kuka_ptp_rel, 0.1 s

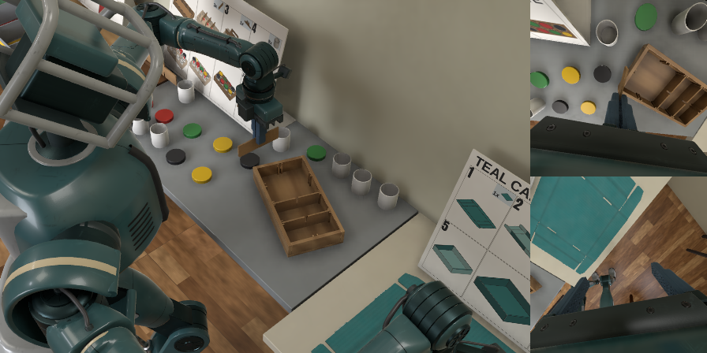R joints 95 54 -75 84 -89 109 -150, 500 -344 263, 0 0 -100, 0 -100 0, 110. L joints 39 76 -38 126 82 -97 75, 345 337 123, 0 0 -100, 52 -85 0, 2. Torso joints 357. Base. Camera 269 -727 1124, 6 68 -73, 100 -8 1

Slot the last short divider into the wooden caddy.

L: PTP_REL {A1 1.93, A2 -3.94, A3 -1.16, A4 -1.93, A5 -1.58, A6 -2.08, A7 -2.86}
L: GRIP(0.3)
